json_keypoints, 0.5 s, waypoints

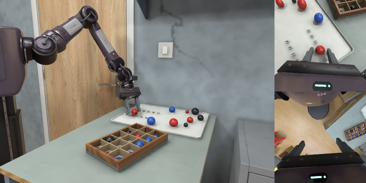R 307 16 470, 0 0 -100, 0 100 0, 110. L 155 621 36, 57 2 -82, 4 -100 0, 47. Base. Camera 1013 221 336, -88 43 -21, 44 90 1
{"right": {"points": [307.5, 16.2, 589.8, 307.1, -48.8, 469.8, 307.1, 81.2, 469.8]}, "left": {"points": [86.2, 619.3, 134.2, 155.8, 587.8, 35.8, 153.4, 654.9, 35.5]}, "base": [0.0, 0.0, 0.000]}

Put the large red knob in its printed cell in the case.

{"right": {"points": [307.3, 16.3, 590.0, 307.0, -48.6, 470.0, 306.9, 81.4, 470.1]}, "left": {"points": [86.4, 619.4, 134.7, 155.1, 608.1, 36.0, 154.1, 635.2, 36.0]}, "base": [0.2, 0.0, -0.001]}
